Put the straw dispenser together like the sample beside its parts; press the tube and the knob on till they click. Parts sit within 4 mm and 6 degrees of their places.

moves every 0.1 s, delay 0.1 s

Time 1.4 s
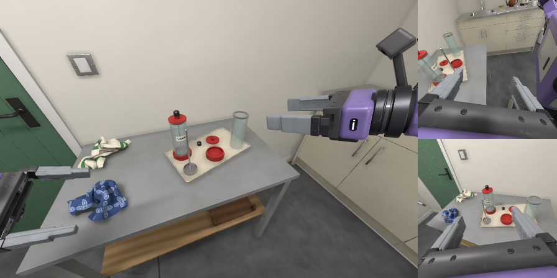C537 R537535320433533566569497572094e631558237 L439564287586536536526530408094e375611219

hold
R500498500 L500498500
R500494500e500494500 L500494500e500494500
R500488500e500488500 L500488500e500488500
R500482500e500482500 L500482500e501481499
R500477500e500477500 L500477500e500477500
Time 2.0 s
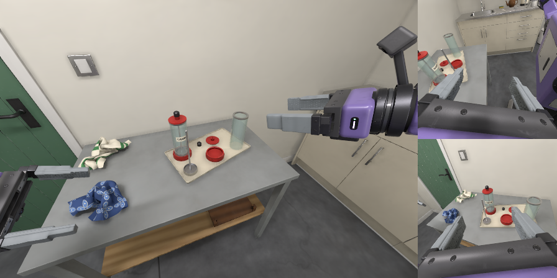C537 R537535320433533566569497572094e631558237 L439564287586536536526530408094e375610219

R500471500e499473500 L500471500e498472503
R500470500e499472500 L500470500e498472504
R500471500e499473500 L500471500e498472503
R500474500e500475500 L500475500e500475501
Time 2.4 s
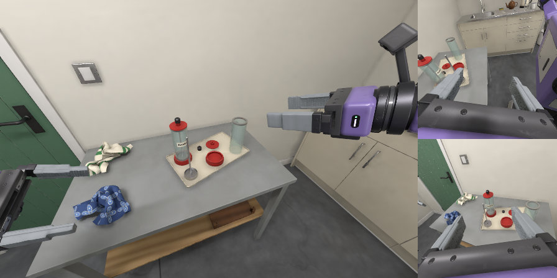C537 R537534321433533566569497572094e630557238 L439563287586536536526530408094e374610220

R500475500e500476500 L500475500e500476500
R500477500e500477500 L500476500e501477499
R500476500e500476500 L500476500e500476499
R500476500e500477500 L500477500e500477499
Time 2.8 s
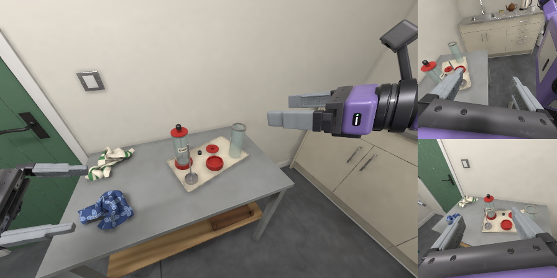C537 R537533321433533566569497572094e630557238 L439562287586536536526530408094e374609220

R500476500e500477500 L500477500e500477500
R500478500e500477500 L500477500e501478500
R500475500e500475500 L500475500e500475500
R500476500e500476499 L501476500e501476499
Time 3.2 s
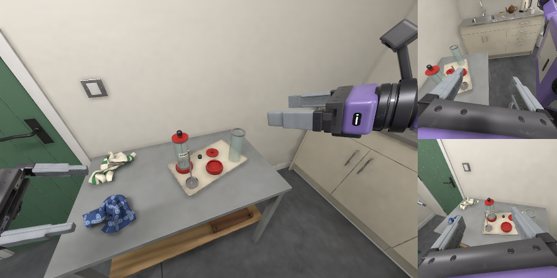C537 R537533321433533566569497572094e630557238 L439562287586536536526530408094e374609220

R500474499e500475500 L500475500e500475500
R500476499e500476500 L500476499e501476499
R500475500e500475500 L500474500e500475500
R500475500e500475500 L500475500e500475499
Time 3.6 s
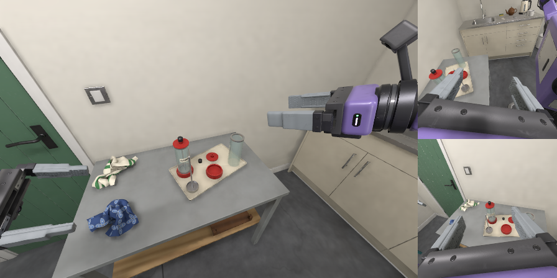C537 R537533320433533566569497572094e630557238 L439563287586536536526530408094e374610220

R500476500e500475500 L500476500e500475500
R500478500e500477500 L500478500e501477498
R500482500e501479499 L500481500e503480496
R500487500e501485499 L500487500e503485496
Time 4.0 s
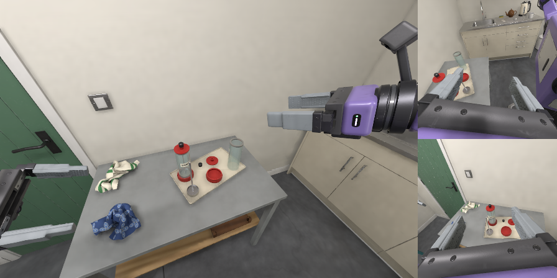C537 R537534320433533566569497572094e630557238 L439563287586536536526530408094e374610220

hold
hold
hold
B500500499
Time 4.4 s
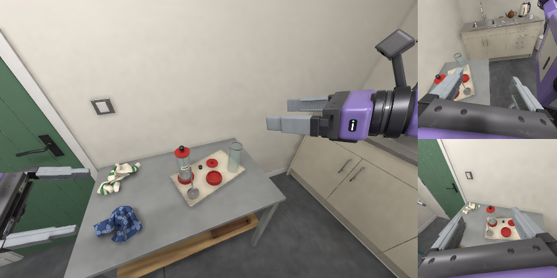C537 R537535320433533566569497572094e631558237 L439565287586536536526530408094e375611219

B502500494
B506500484
B510500472
R502500502 L502500502 B513500461
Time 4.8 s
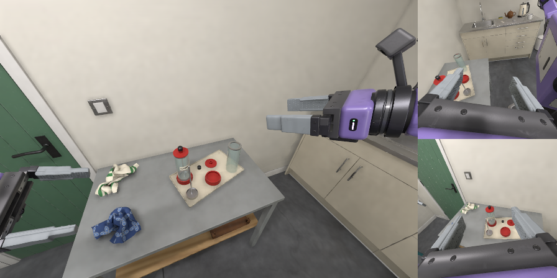C537 R537535321433533566569497572094e631558238 L439564287586536536526530408094e375611219

B516499452
B520499443
L501499501 B523499436
B525498430
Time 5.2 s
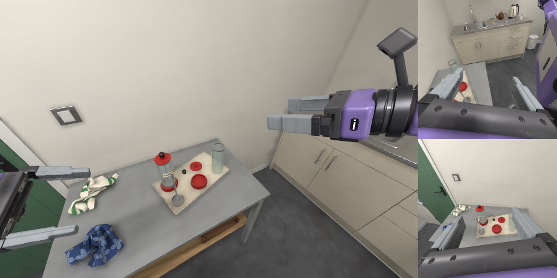C537 R537535320433533566569497572094e631558238 L440564287586536536526530408094e375611219

R501501501 B526498424
B528498421
B529498420
B529498418
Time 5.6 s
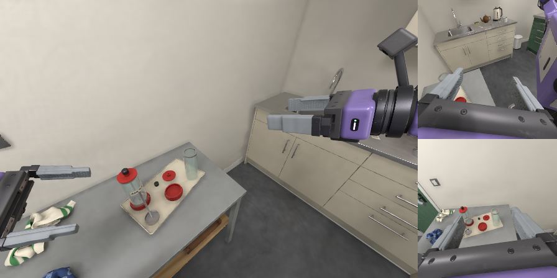C537 R537535320433533566569497572094e631558237 L440564288586536536526530408094e375610219

R501499500 L501500500 B528498419
B527498422
R501499499 B525498427
B524498433
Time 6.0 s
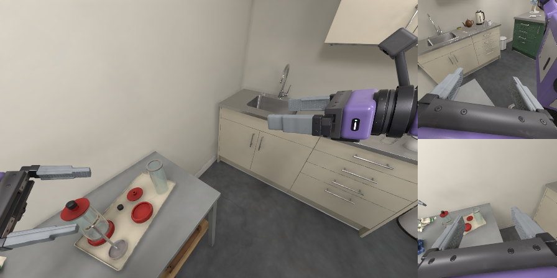C537 R538535320433533566569497572094e631558237 L440564287586536536526530408094e375610219

R500500499 B522498440
B519499448
R499500500 B515499457
L499499498 B511499467
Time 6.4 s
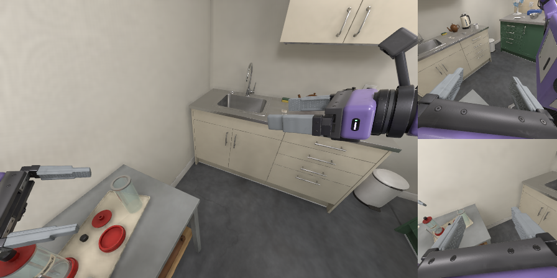C537 R538535320433533566569497572094e631558237 L440564287586536536526530408094e375610218

B508499477
R499499498 B504499488
L499500498 B501499499
B500499508
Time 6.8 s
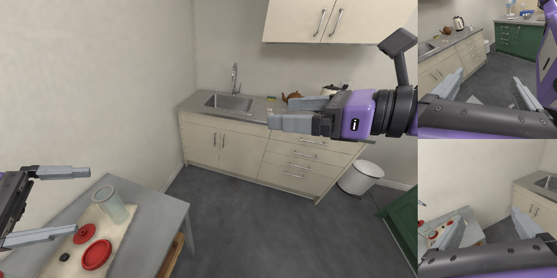C537 R537535320433533566569497572094e631558237 L440564287586536536526530408094e375610219

B500499517
B500499525
R499500501 L499500501 B500499534
B500499541
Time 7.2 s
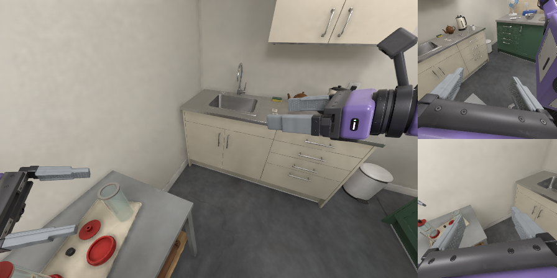C537 R537535320433533566569497572094e631558237 L440564287586536536526530408094e375611219

B500499548
R499500500 L499500499 B500499555
R499500500 B500499562
B500499567
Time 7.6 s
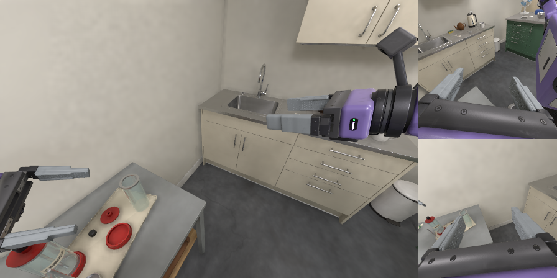C537 R537535320433533566569497572094e631558237 L439564287586536536526530408094e375610219

B500499572
B500499576
B501499580
B501499582
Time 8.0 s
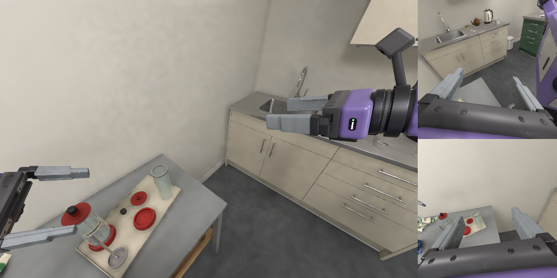C537 R537535321433533566569497572094e631558237 L439564287586536536526530408094e375611219

B501499585
R499500500 B500499586
B501499585
B501499584
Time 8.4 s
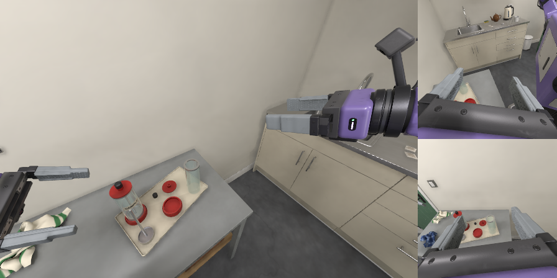C537 R537535321433533566569497572094e631557237 L439564287586536536526530408094e375611218

B501499583
L500500500 B501499582
B501499578
B501499574
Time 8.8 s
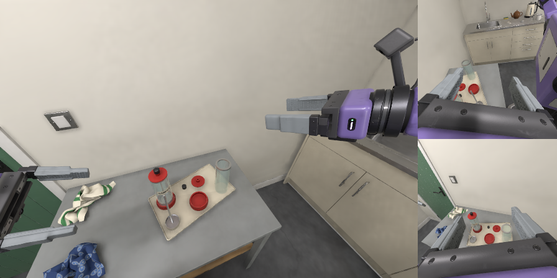C537 R537535321433533566569497572094e631557237 L439564287586536536526530408094e375611219

B501499569
B501499563
R501500500 B501499557
L501500500 B501499551
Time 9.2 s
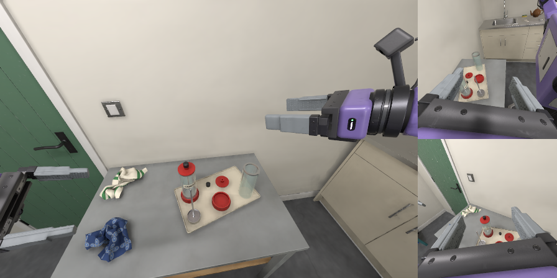C537 R537535321433533566569497572094e631557238 L439564287586536536526530408094e375611219

B501499544
R501500500 B501499536
B501499528
R502500500 B500499520
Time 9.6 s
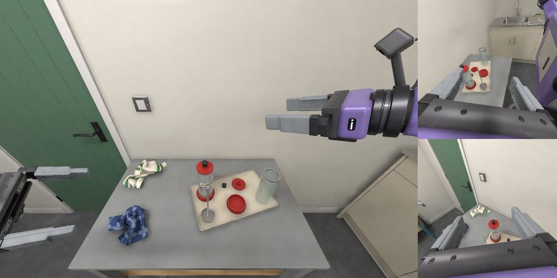C537 R537535321433533566569497572094e631557238 L439564287586536536526530408094e375611219

L501500501 B500499512
R502499499
hold
R501500500
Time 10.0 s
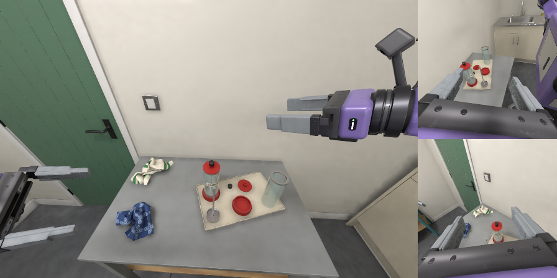C537 R537535321433533566569497572094e631558238 L439564287586536536526530408094e375611219

hold
hold
hold
R496508501498501499460 B500500500
R491519504496501497500e498497508
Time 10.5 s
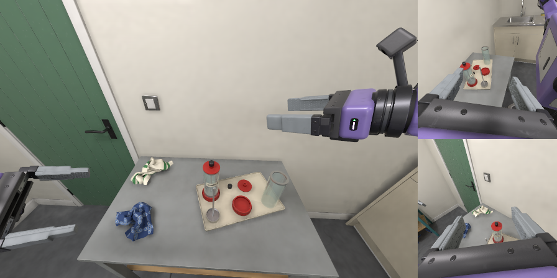C537 R537535320433533566569497572094e631558237 L439564287586536536526530408094e375611219

R484534507492502494500e496493515
R478545508489503491500e493487520
R474553509487504489500
R474556508486505489500
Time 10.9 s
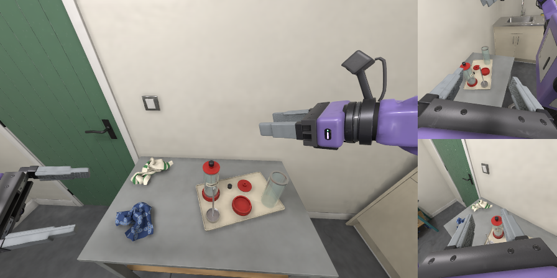C537 R532545322436543564571498571054e629556242 L439564287586536536526530408094e375611219

R474558508485505488500
R474558507484505488500
R474557507484505487500
R475557507484505487500
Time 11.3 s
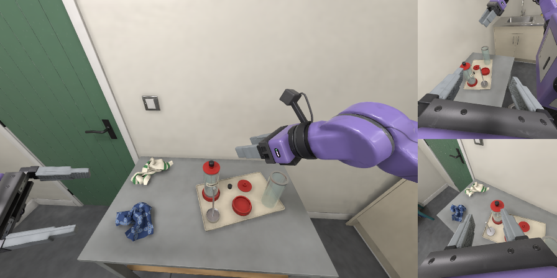C537 R523566325448562558575500567054e623546251 L439564287586536536526530408094e375611219

R475557507485506488500
R475556507485505488500
R476557506485505488500
R477557506486504489500
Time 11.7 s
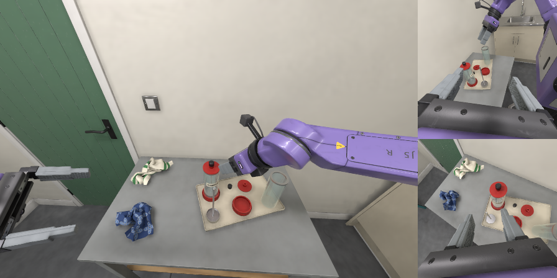C537 R514586328463580547579501561054e609536264 L439564287586536536526530408094e375611219

R480555506488504491500
R483552506491503493500
R489541505495502496500
R494529503
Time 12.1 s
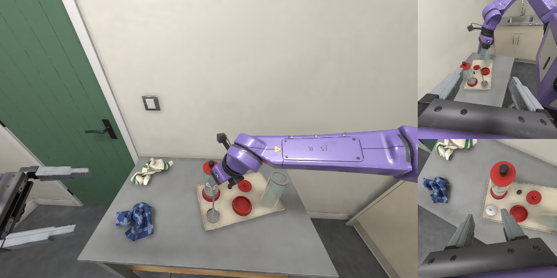C537 R506606330475590535582500557054e594534277 L439565287586536536526530408094e375611218

R498515502
R499506500500500500500
R500501500
hold
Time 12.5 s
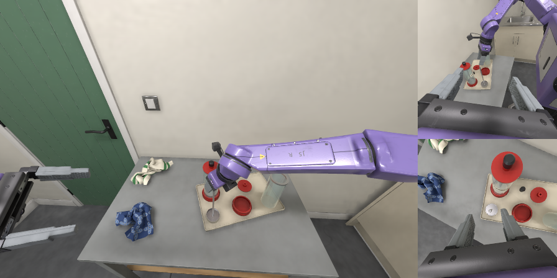C537 R504614331477591534582500557054e590536281 L439564287586536536526530408094e375611219

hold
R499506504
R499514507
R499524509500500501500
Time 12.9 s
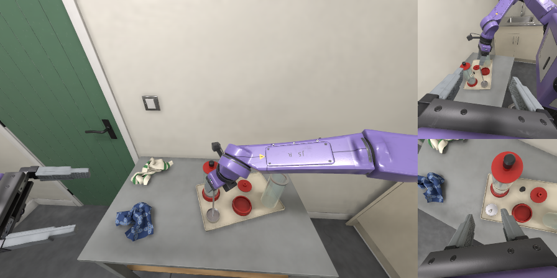C537 R504615331477591534582500557054e590536282 L439564287586536536526530408094e375611219

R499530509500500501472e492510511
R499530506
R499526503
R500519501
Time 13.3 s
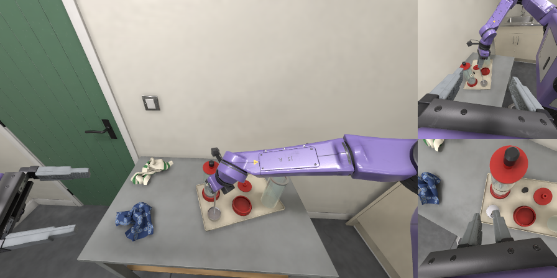C537 R504624334477591533582500557026e587540285 L439564287586536536526530408094e375611218

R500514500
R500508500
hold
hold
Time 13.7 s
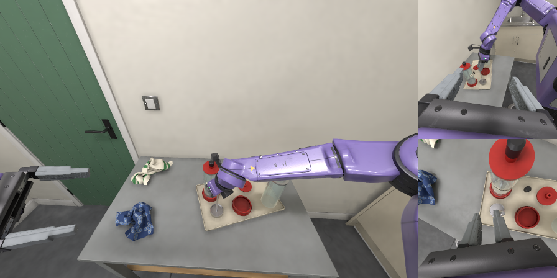C537 R504630335476591534582500557026e586542287 L439564287586536536526530408094e375611219

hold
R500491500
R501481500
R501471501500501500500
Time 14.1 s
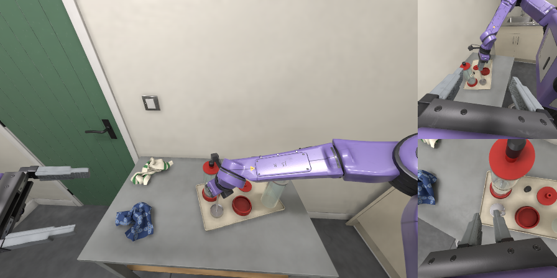C537 R504629334476591534582500557026e586542287 L439564287586536536526530408094e375611219

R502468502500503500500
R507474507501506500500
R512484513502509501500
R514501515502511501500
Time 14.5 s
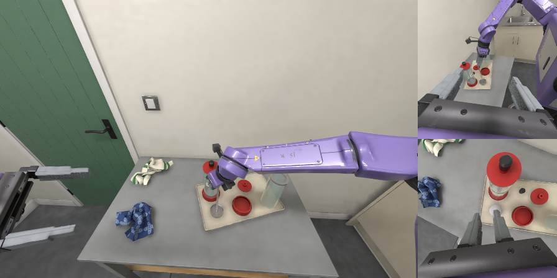C537 R505619336478591535585500553026e588538284 L439564287586536536526530408094e375611219

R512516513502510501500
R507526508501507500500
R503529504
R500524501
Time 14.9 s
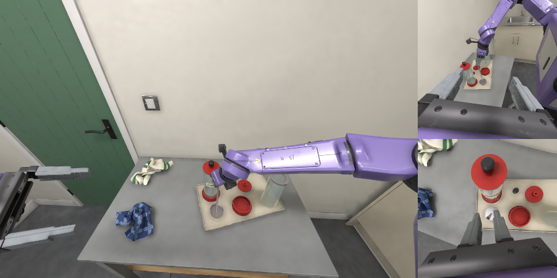C537 R509624340481590539590500543026e588539284 L439564287586536536526530408094e375611219

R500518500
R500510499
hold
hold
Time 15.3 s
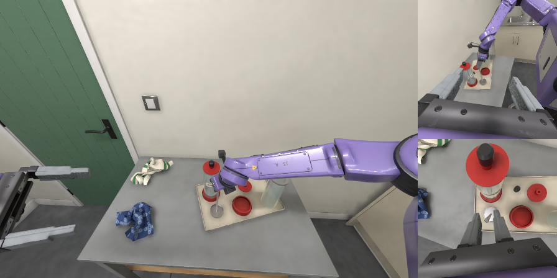C537 R509630340481590539590500543026e586541287 L439564287586536536526530408094e375611219

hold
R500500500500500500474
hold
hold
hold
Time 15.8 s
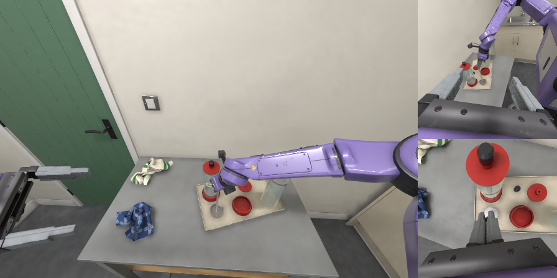C537 R509630340481590539590500543007e586541287 L439564287586536536526530408094e375611219

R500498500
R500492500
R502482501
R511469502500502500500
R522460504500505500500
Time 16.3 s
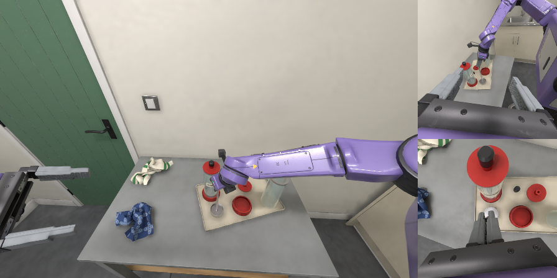C537 R509628340481590539590500543007e587541286 L439564287586536536526530408094e375611218

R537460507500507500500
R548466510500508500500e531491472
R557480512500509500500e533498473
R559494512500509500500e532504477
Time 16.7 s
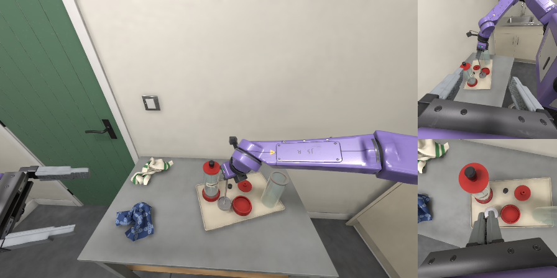C537 R520614343484590540593500537007e596537278 L439564287586536536526530408094e375611219

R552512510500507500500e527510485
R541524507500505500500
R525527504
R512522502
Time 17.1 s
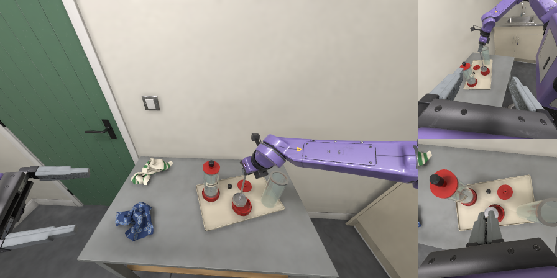C537 R538616347487590542596500528007e605539272 L439564287586536536526530408094e375611219

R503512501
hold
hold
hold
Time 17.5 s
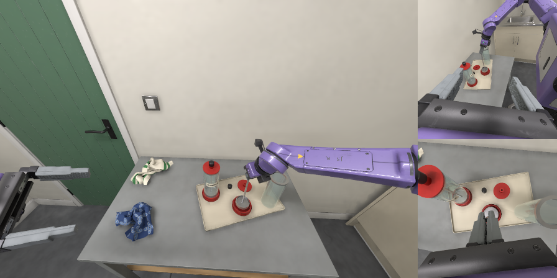C537 R541622347488590542596500527007e607542273 L439564287586536536526530408094e375611218

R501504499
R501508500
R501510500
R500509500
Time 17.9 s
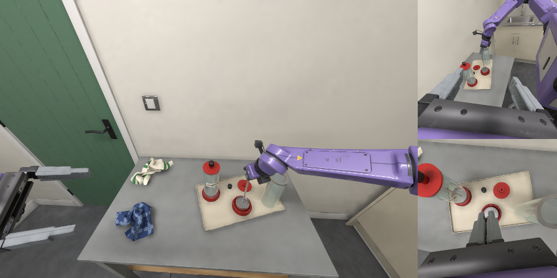C537 R541624347488590542596500527007e607542273 L439564287586536536526530408094e375611219

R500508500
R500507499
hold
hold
